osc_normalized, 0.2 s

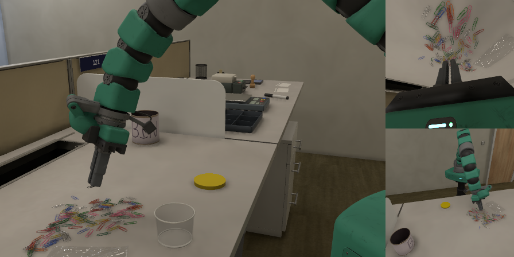R 513 438 79, -5 33 -94, -99 -13 1, 7. Camera -231 567 401, 87 -41 -28, -43 -90 0

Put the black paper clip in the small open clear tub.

[-0.137, -0.092, 0.066, -0.011, 0.005, -0.210, 0.87]
